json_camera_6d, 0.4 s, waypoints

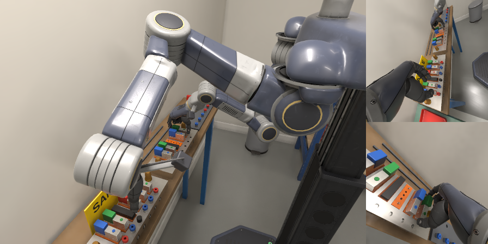R -16 31 965, 4 75 66, -93 -21 29, 43, tips 15 6 125, 15 85 125, 6 45 63, -10 43 56, -22 42 50. L -108 171 485, -1 85 53, 24 51 -82, 27, tips 15 -26 124, 24 -67 125, 6 -67 125, -10 -40 66, -21 -39 59. Base. Camera 581, 2 -85 -52
{"right": {"position": [-0.016, 0.031, 0.965], "rotation": [-0.355, 0.632, -0.689, -0.934, -0.209, 0.289], "gripper": 0.043, "thumb": [0.015, 0.006, 0.125], "index": [0.015, 0.085, 0.125], "middle": [0.006, 0.045, 0.063], "ring": [-0.010, 0.043, 0.056], "little": [-0.022, 0.042, 0.050]}, "left": {"position": [-0.108, 0.171, 0.485], "rotation": [0.971, -0.114, 0.211, 0.239, 0.513, -0.824], "gripper": 0.027, "thumb": [0.015, -0.026, 0.124], "index": [0.024, -0.067, 0.125], "middle": [0.006, -0.067, 0.125], "ring": [-0.010, -0.040, 0.066], "little": [-0.021, -0.039, 0.059]}, "base": [0.000, 0.000, 0.000]}

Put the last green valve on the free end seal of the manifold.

{"right": {"position": [-0.016, 0.029, 0.966], "rotation": [-0.354, 0.633, -0.689, -0.935, -0.208, 0.289], "gripper": 0.008, "thumb": [0.016, 0.024, 0.124], "index": [0.016, 0.068, 0.125], "middle": [0.006, 0.045, 0.063], "ring": [-0.010, 0.043, 0.056], "little": [-0.021, 0.040, 0.052]}, "left": {"position": [-0.108, 0.170, 0.486], "rotation": [0.971, -0.114, 0.211, 0.239, 0.512, -0.825], "gripper": 0.028, "thumb": [0.015, -0.026, 0.124], "index": [0.024, -0.067, 0.125], "middle": [0.006, -0.068, 0.125], "ring": [-0.010, -0.040, 0.065], "little": [-0.021, -0.039, 0.059]}, "base": [0.000, 0.000, 0.000]}
